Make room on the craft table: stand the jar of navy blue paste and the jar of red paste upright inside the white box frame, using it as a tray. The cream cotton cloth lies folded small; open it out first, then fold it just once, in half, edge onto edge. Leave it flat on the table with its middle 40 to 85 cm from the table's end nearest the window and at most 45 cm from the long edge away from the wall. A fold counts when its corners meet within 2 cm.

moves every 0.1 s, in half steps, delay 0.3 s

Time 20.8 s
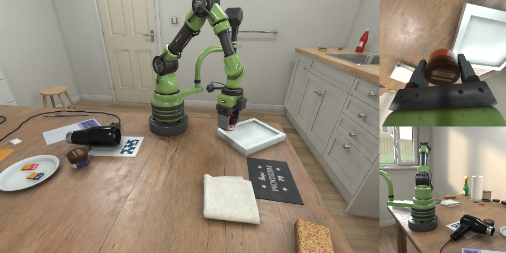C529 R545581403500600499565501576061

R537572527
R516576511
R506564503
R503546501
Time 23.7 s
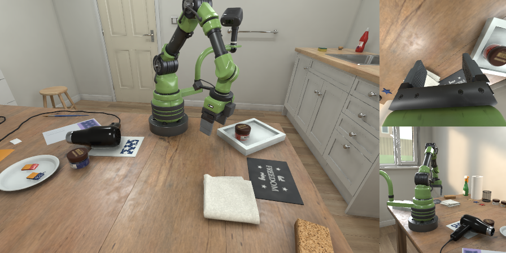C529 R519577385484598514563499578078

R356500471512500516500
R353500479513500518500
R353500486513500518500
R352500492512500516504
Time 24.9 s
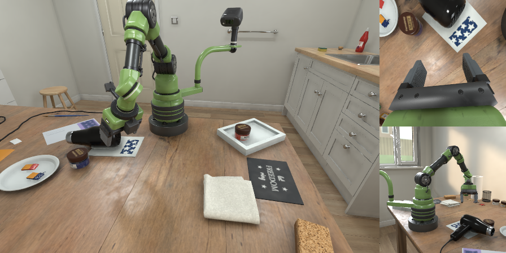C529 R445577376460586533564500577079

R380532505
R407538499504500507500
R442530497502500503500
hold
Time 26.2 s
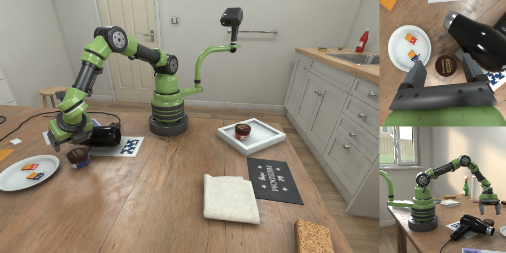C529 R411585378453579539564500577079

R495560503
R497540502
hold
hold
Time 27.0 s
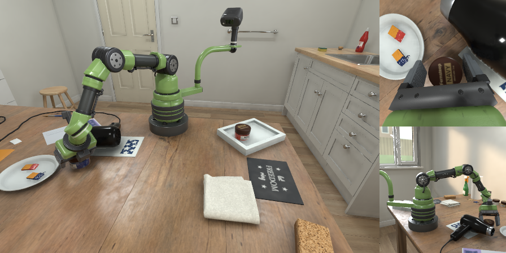C529 R410600379453579539564500577079

R500496500500500500490
R500478500500500500490
R500456500
R500434500
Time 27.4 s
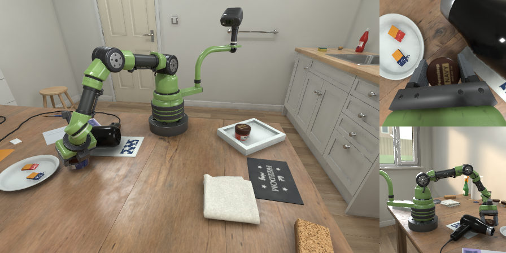C529 R410600379453579539564500577060

R500420500
R500420500
R500432500
R500456500
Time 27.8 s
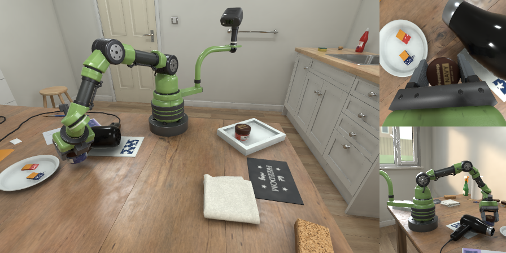C529 R410590379453579539564500577060

hold
hold
R500498500
hold
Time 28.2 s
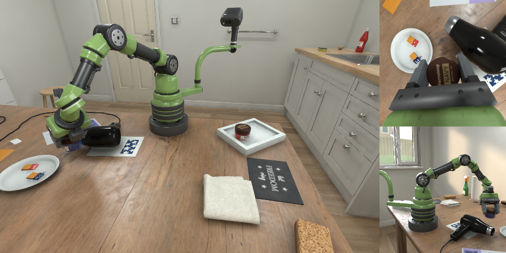C529 R410581379453579539564500577060

hold
R530496496500492500500
R562492491500482500500
R597490487500474500500
R618488484500468500500
R632486483500466500500
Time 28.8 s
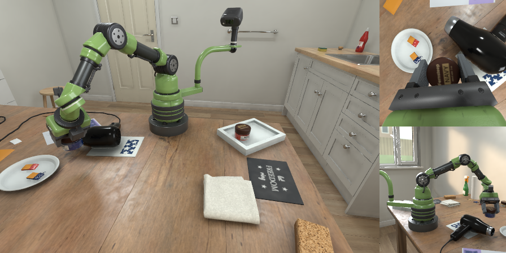C529 R412581379452579538562500579060

R636486483499464498500
R637486485501464497500
R638488486501462497500
R638488491502462499500
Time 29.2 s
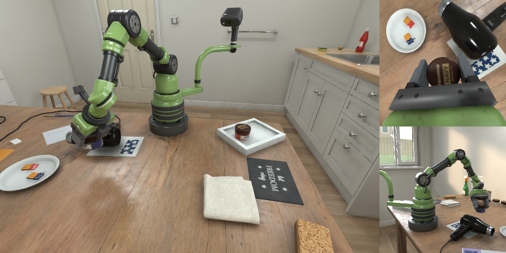C529 R433579376445578528546501589060

R638490494500460500500
R638490498500460500500
R640492501501460497500
R640494506501458497500
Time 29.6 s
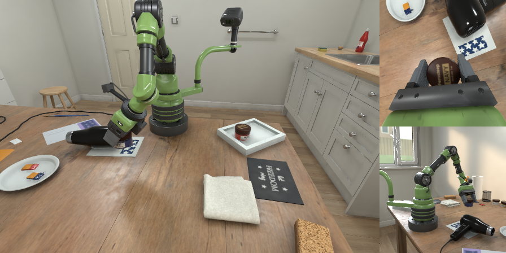C529 R456576374440578515525500597060

R639496511501458497500
R638496519502456499500
R637498524502456499500
R637500531502456499500
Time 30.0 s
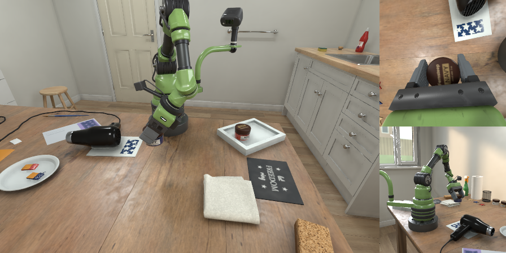C529 R480575374438579500500500600060

R634502539499456498500
R634504547499456498500
R633504552502456499500
R628504557502458499500
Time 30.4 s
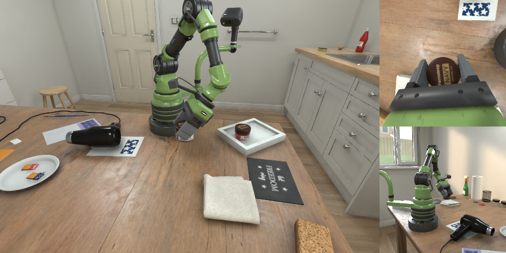C529 R503575379440578484474500597060

R627506562502458499500
R625506566502460499500
R623508572502460499500
R621508575502462499500
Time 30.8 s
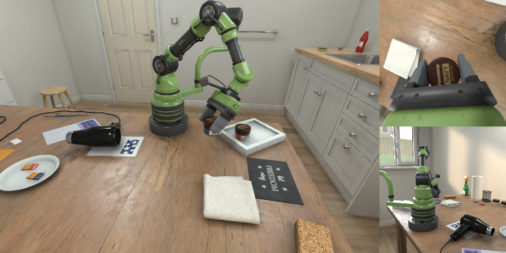C529 R526575388446578469451500587060

R618510579502462499500
R618510582502462499500
R618510582501462497500
R615516581501464497500
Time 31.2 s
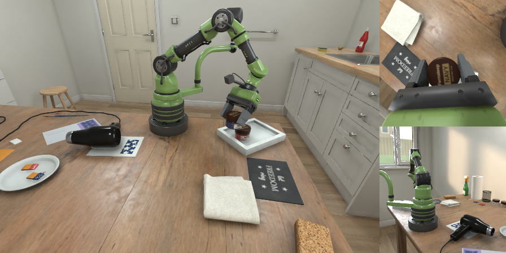C529 R546576400454578458432500573060

R610526577500466500500
R585544562500472500500
R557560541502480499500
R531572521
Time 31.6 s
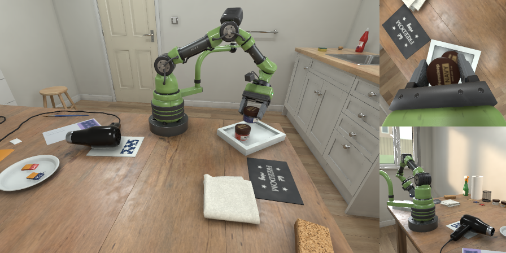C529 R566578414465579449418500557060

R514574508
R506562503
R501544502
R500526500
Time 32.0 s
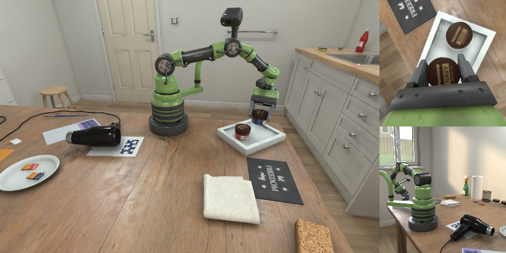C529 R575588421470579446412500548060

R500512500
hold
hold
R500500500500500500518
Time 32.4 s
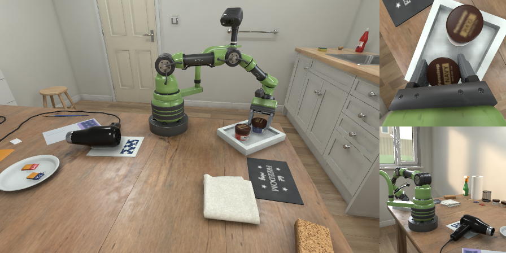C529 R576596421471579446412500548060

hold
hold
hold
R500496500
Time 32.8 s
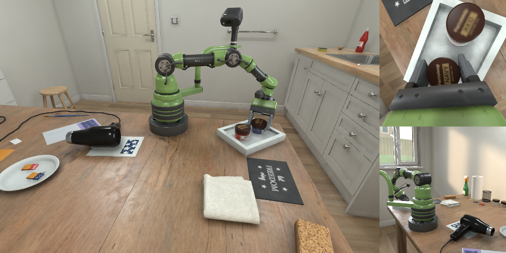C529 R576596421471579446412500548078

R500474500
R500446500
R498414497500502500500
R491394489502506499495
R475406469507516496500
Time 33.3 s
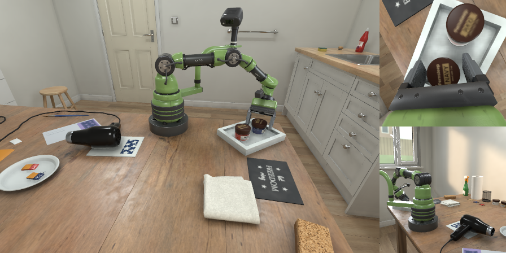C529 R576594421471579446412500548078

R460434447512528493497
R449466433515536489500
R446486427516540488496
R443496427515540486500
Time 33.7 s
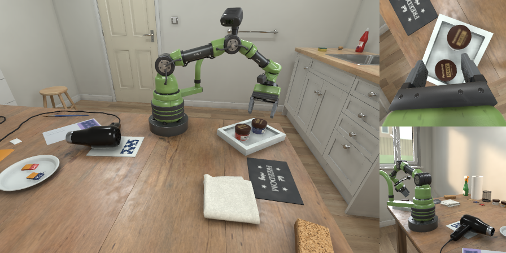C529 R574578418469581450415500552070

R445498426514540485496
R446502427513540483500
R449504428513540483497
R449508428513540483500
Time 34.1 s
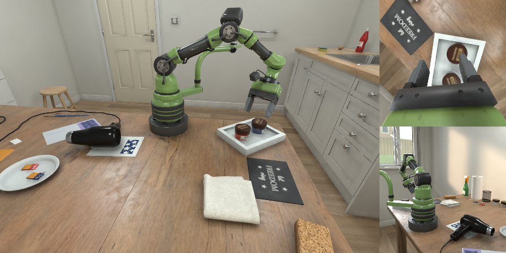C529 R564575406466588466429500570062

R449510428510538482496
R450514430509540481500
R452516431508540482496
R453520432507540480500
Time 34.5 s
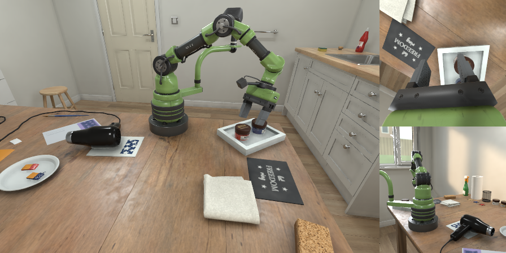C529 R555576393469593481448500585055

R455522431507538480496
R455524431504538479500
R455526431504540479497
R455530431501540478500
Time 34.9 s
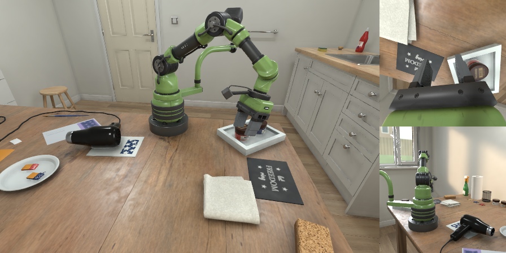C529 R547579381477597493470500595047

R455532431501540478496
R452536426500538479500
R449540421499534482500
R452542426497524488500
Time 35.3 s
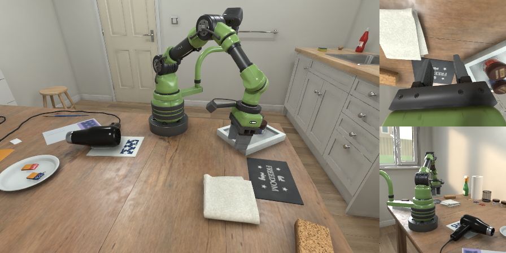C529 R540584369489599500493500600040

R460538440498514492500
R473526462
R487514482
hold
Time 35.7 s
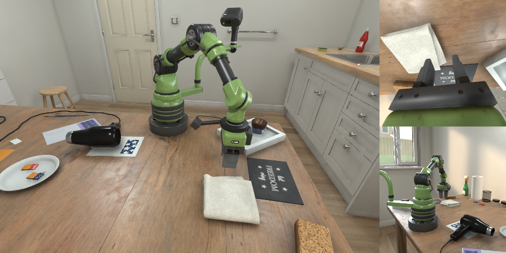C529 R531590356499600501512499599040

hold
hold
R502516499
R502532499
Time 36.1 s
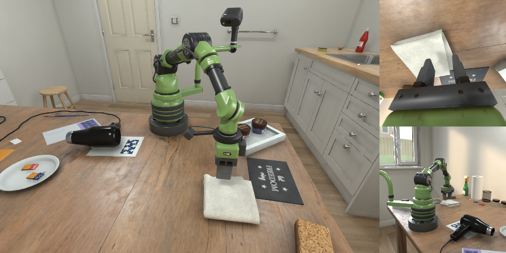C529 R529593353500600500513500599040

R501542502
R501542502
R500536500
R499530498500500500489
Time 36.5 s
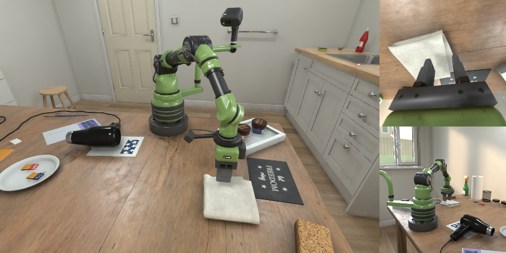C529 R529597353500600500513500599040

R500518496
R499508491500500500487
R497502488
R496502486500500500490
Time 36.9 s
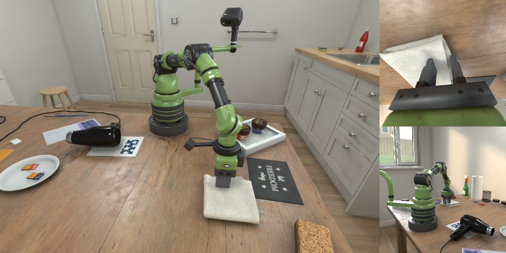C529 R529603353500600500513500599029

R496498486
R497496488500500500495
R499496487500500500495
R499498487
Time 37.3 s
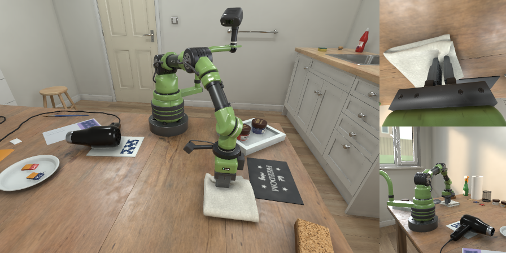C529 R529603350500600500513500599009

hold
hold
hold
hold
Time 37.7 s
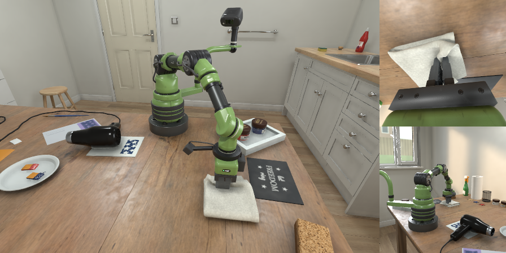C529 R529602348500600500513500599004

R499474505
R496444514
R494414522
R491400528
R489396537500498500500
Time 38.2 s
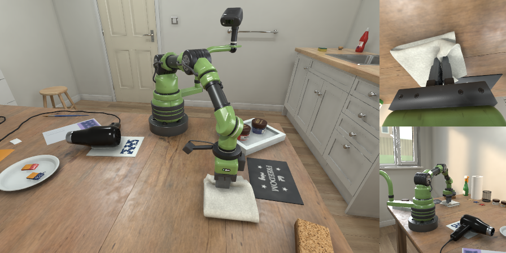C529 R528598349500600500513500599004

R486398548501494502500
R482404564501492502500
R477410579503488501500
R473418592502486499500
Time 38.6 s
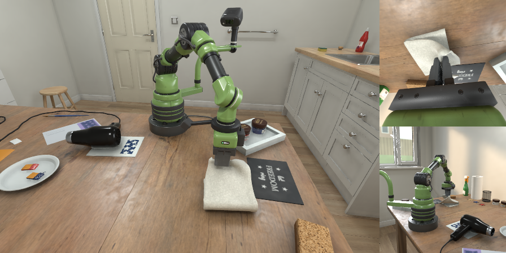C529 R527581355500600499512501599004

R473424600503484501500
R472428602501484502500
R470428603501484502500
R470428603503484501500
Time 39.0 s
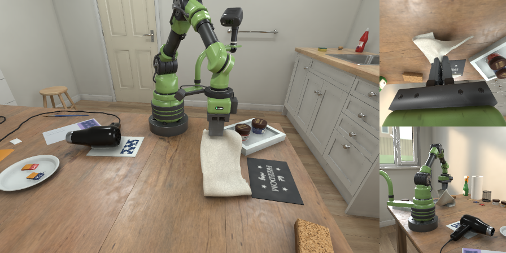C529 R522566369501600499505501600004

R470428603503484501500
R470428603503482501500
R471430601503482501500
R473434597503484501500
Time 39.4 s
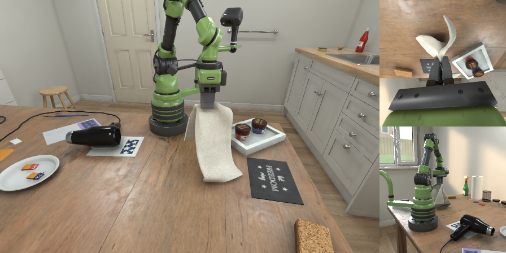C529 R517553387500600499495501600004

R474440587503486501500
R482460559
R490480531
hold
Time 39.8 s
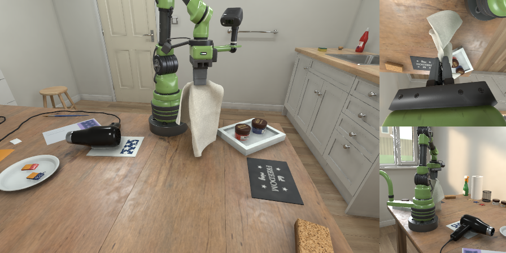C529 R512542403500600499486501599004

R501498502500498500500
hold
hold
R500500500
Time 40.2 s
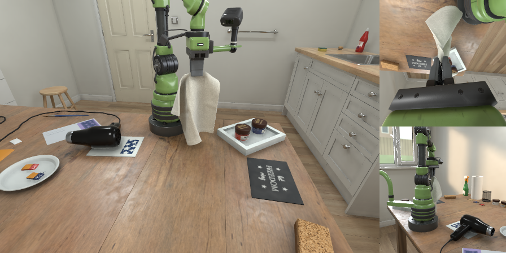C529 R511539407500600500484500599004

hold
hold
hold
hold
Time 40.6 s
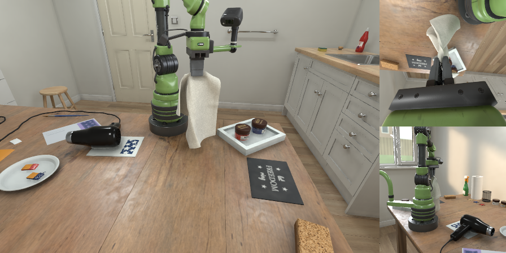C529 R511539407500600500483500599004

hold
hold
hold
hold
